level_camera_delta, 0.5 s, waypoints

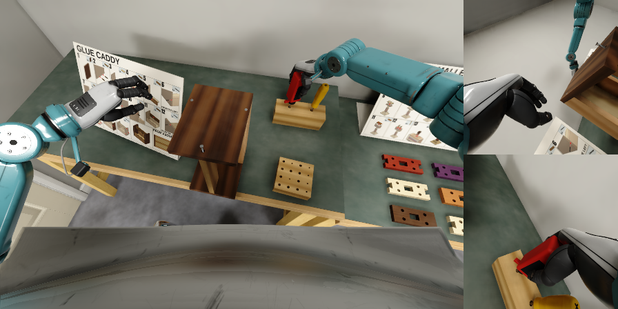R 230 519 533, 0 100 0, -30 0 96, 36, tips 15 21 124, 22 71 125, 5 72 125. L -207 354 328, 42 65 63, -62 72 -32, 21, tips 15 -29 124, 21 -64 126, 4 -65 125. Base. Head 0 62. Camera 1478, 0 88 47, 100 0 0

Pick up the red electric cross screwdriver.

R500489499500500500485t504536488i498477493m500487496 L500500500500500500501t500501500i500500500m500500500 B500500500
